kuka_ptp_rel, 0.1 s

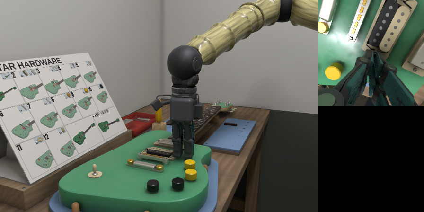R joints 115 45 57 116 -79 -69 -118, 660 -174 68, 0 1 -100, 3 -100 -1, 5. Torso joints 637. Base. Camera 469 568 379, 32 -92 -24, -94 -33 0

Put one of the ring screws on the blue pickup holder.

PTP_REL {A1 0.04, A2 0.13, A3 0.08, A4 0.01, A5 0.27, A6 -0.17, A7 -1.17}
GRIP(0.0)
